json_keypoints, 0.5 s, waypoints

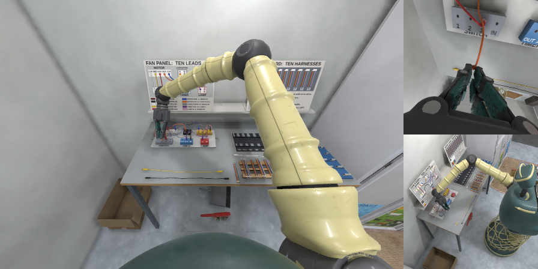R 769 14 135, -43 26 -86, -44 -89 -5, 8. Base. Head -18 40. Camera 131 -27 639, 73 -24 -64, -31 -95 0
{"arm": {"points": [821.0, -16.5, 238.4, 775.5, 27.0, 135.3, 763.1, 1.9, 134.0]}, "base": [0.0, 0.0, 0.000], "head": [-0.315, 0.699]}

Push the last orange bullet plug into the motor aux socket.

{"arm": {"points": [844.4, -24.7, 278.2, 859.1, -16.2, 159.0, 851.9, -34.8, 158.4]}, "base": [0.0, 0.1, 0.000]}
